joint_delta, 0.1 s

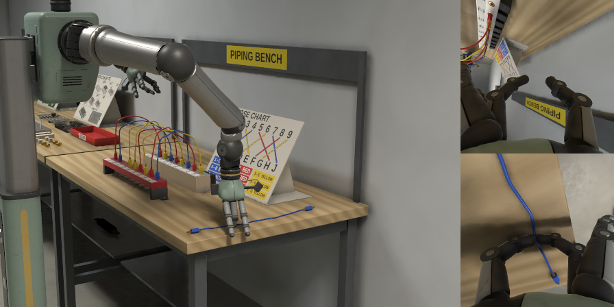R joints 81 68 -122 94 -51 -8 -143, 419 -468 0, 0 -3 -100, -21 -98 3, 0, tips 0 -11 128, 23 98 133, 0 5 131, -23 101 131. L joints 84 94 -89 92 -46 39 -38, 526 483 298, 50 -61 -61, 77 64 0, 28, tips 0 24 145, 23 -103 129, 0 -22 146, -23 -100 131. Torso joints 875. Base. Camera -388 -2093 608, 43 88 -21, 90 -44 0

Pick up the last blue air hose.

R498499499499500500501500t500501499i500503497m500496498r500500499 L501500501500499499501500t500501500i500499500m500500500r500497497 B500500500
